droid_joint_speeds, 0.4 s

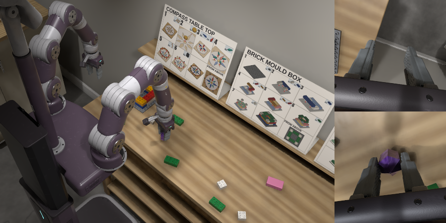R joints -6 29 43 93 1 14 19, 404 -151 48, 1 0 -100, 23 97 1, 35. L joints 22 20 35 98 0 27 -11, 394 321 131, -1 0 -100, -19 98 0, 48. Torso joints 805. Base. Camera -408 -893 1448, 49 44 -75, 68 -73 2

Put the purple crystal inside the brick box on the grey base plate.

[-0.28, -0.12, -0.21, -0.05, -0.02, 0.36, 0.10, 0.66, 0.00, 0.01, 0.00, -0.01, 0.00, 0.01, 0.00, 0.48, 0.000, 0.000, 0.000, 0.000]
